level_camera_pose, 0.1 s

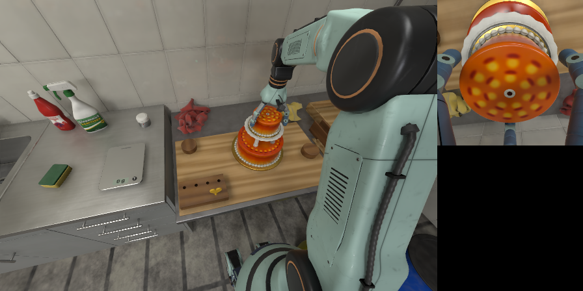R 203 449 507, 0 100 0, -88 0 47, 138, tips 0 -77 147, 67 38 147, -66 38 147. Base. Camera 686, 0 79 62, 100 0 0
R551612377500600500412500547138t500500500i500500500m500500500 B500500500

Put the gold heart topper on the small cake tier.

R550608376500600500412500547123t500511500i492496500m507496500
